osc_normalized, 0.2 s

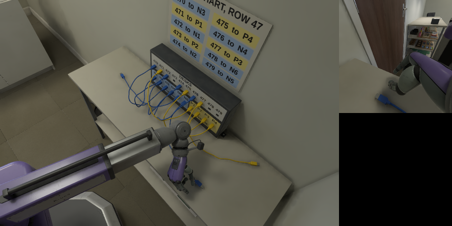R 633 -192 56, 24 -60 -77, -93 -37 -1, 8, tips 15 28 122, 15 67 122, 6 36 86, -8 32 78, -18 32 70. Base. Camera 419 -312 873, 33 46 -82, 85 -52 5

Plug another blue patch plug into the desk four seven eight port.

[0.060, 0.005, -0.021, 0.000, 0.000, 0.000, 0.82, 0.000, 0.000, 0.000, 0.000, 0.000, 0.000, 0.000, 0.000, 0.000, 0.000, 0.000, 0.000, 0.000, 0.000, 0.000, 0.000, 0.000, 0.000]
